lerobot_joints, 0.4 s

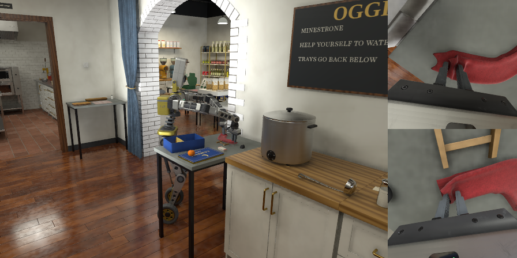R joints 87 22 -113 51 -68 66 -23, 583 -184 23, 0 14 -99, -73 68 10, 16. L joints 86 19 -107 82 86 -64 53, 494 47 21, 9 -10 -99, -19 -98 9, 21. Torso joints 446. Base. Camera 469 -2540 743, -10 96 -25, 99 10 0
{"right_j1.pos": 86.8, "right_j2.pos": 22.2, "right_j3.pos": -113.1, "right_j4.pos": 50.8, "right_j5.pos": -68.4, "right_j6.pos": 66.0, "right_j7.pos": -22.9, "right_grip.pos": 15, "left_j1.pos": 85.5, "left_j2.pos": 19.4, "left_j3.pos": -107.0, "left_j4.pos": 81.9, "left_j5.pos": 86.2, "left_j6.pos": -63.6, "left_j7.pos": 53.5, "left_grip.pos": 19, "t1.pos": 445.6, "forward.pos": 0.0, "left.pos": 0.0, "turn_left.pos": 0.0}

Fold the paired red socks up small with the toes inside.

{"right_j1.pos": 85.5, "right_j2.pos": 20.5, "right_j3.pos": -111.1, "right_j4.pos": 43.6, "right_j5.pos": -65.7, "right_j6.pos": 69.6, "right_j7.pos": -28.4, "right_grip.pos": 40, "left_j1.pos": 85.9, "left_j2.pos": 22.9, "left_j3.pos": -106.3, "left_j4.pos": 83.5, "left_j5.pos": 87.2, "left_j6.pos": -63.0, "left_j7.pos": 51.2, "left_grip.pos": 52, "t1.pos": 444.3, "forward.pos": 0.0, "left.pos": 0.0, "turn_left.pos": 0.0}
